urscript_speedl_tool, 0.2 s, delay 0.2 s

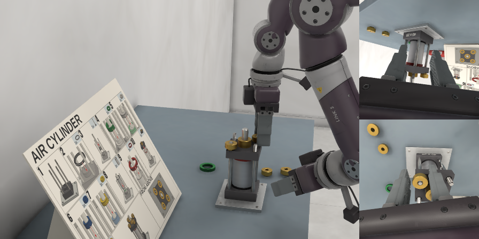R 186 494 1221, 0 100 -1, -1 -1 -100, 34. L 223 545 1084, -44 57 69, -85 0 -53, 42. Base. Camera 633, 0 35 94, 100 -1 0

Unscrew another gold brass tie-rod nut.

speedl(in_tool([-0.002, -0.014, 0.000, 0.00, 0.02, -1.74]), a=5) # right
rq_move(254) # right
speedl(in_tool([0.000, 0.000, 0.000, 0.00, 0.00, 0.00]), a=5) # left
rq_move(142) # left
set_base([0.000, 0.000, 0.00])
